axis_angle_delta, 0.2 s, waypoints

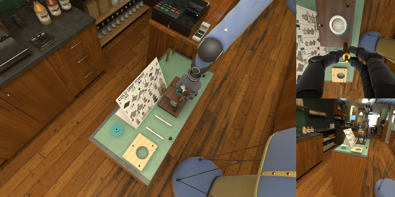R 612 -168 1139, 0 -2 -100, -100 1 0, 6, tips 0 -17 176, 15 17 178, -15 6 177. Base. Camera 583 354 1910, 21 -43 -88, -83 -56 8

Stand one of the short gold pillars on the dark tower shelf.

position: 0.0 0.0 0.0; gripper: 1.1; thumb: 0.0 -0.3 0.0; index: 0.0 0.3 0.0; middle: 0.0 0.3 0.0
base: 0.0 0.0 0.0
